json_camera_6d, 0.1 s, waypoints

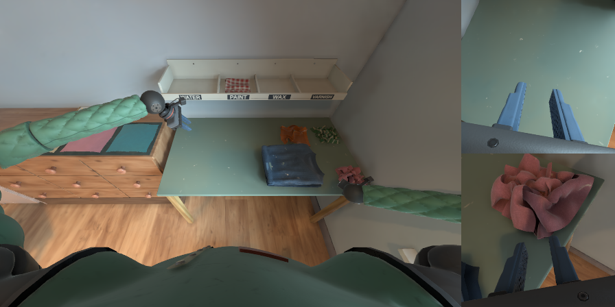R 651 184 852, 51 5 86, 69 57 -44, 28. L -214 -142 779, 43 27 86, 17 91 -37, 30. Base. Head 0 52. Camera 1621, 0 -61 -79
{"right": {"position": [0.651, 0.184, 0.852], "rotation": [0.509, -0.823, -0.252, 0.695, 0.566, -0.444], "gripper": 0.028}, "left": {"position": [-0.214, -0.142, 0.779], "rotation": [0.888, -0.305, -0.344, 0.168, 0.912, -0.374], "gripper": 0.030}, "base": [0.000, 0.000, 0.000], "head": [0.000, 0.906]}

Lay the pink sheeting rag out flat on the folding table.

{"right": {"position": [0.651, 0.184, 0.852], "rotation": [0.508, -0.823, -0.254, 0.695, 0.566, -0.444], "gripper": 0.028}, "left": {"position": [-0.215, -0.142, 0.779], "rotation": [0.884, -0.309, -0.350, 0.170, 0.911, -0.375], "gripper": 0.030}, "base": [0.000, 0.000, 0.000], "head": [0.001, 0.905]}
